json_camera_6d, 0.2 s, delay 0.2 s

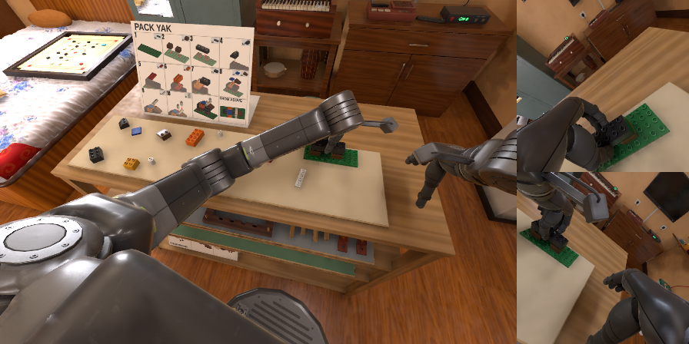R 358 19 492, 4 59 81, 24 -79 56, 96, tips 15 -12 123, 21 106 124, 4 106 125, -13 107 122, -28 104 102. L 207 -81 639, 4 57 82, -24 80 -55, 26, tips 13 -26 124, 23 -67 125, 6 -67 125, -10 -43 56, -22 -42 51. Base. Head 28 50. Camera 532, -4 -59 -81
{"right": {"position": [0.358, 0.019, 0.492], "rotation": [-0.970, -0.172, 0.170, 0.239, -0.790, 0.564], "gripper": 0.096, "thumb": [0.015, -0.012, 0.123], "index": [0.021, 0.106, 0.124], "middle": [0.004, 0.106, 0.125], "ring": [-0.013, 0.107, 0.122], "little": [-0.028, 0.104, 0.102]}, "left": {"position": [0.207, -0.081, 0.639], "rotation": [0.971, 0.173, -0.167, -0.237, 0.801, -0.549], "gripper": 0.026, "thumb": [0.013, -0.026, 0.124], "index": [0.023, -0.067, 0.125], "middle": [0.006, -0.067, 0.125], "ring": [-0.010, -0.043, 0.056], "little": [-0.022, -0.042, 0.051]}, "base": [0.000, 0.000, 0.000], "head": [0.487, 0.871]}

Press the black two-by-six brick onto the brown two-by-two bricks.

{"right": {"position": [0.358, 0.018, 0.494], "rotation": [-0.970, -0.171, 0.171, 0.239, -0.790, 0.565], "gripper": 0.096, "thumb": [0.015, -0.012, 0.123], "index": [0.021, 0.106, 0.124], "middle": [0.004, 0.106, 0.125], "ring": [-0.013, 0.107, 0.122], "little": [-0.028, 0.104, 0.102]}, "left": {"position": [0.206, -0.083, 0.638], "rotation": [0.973, 0.166, -0.162, -0.229, 0.796, -0.560], "gripper": 0.011, "thumb": [0.015, -0.053, 0.115], "index": [0.022, -0.053, 0.121], "middle": [0.005, -0.053, 0.120], "ring": [-0.010, -0.042, 0.056], "little": [-0.021, -0.042, 0.051]}, "base": [0.000, 0.000, 0.000], "head": [0.487, 0.871]}
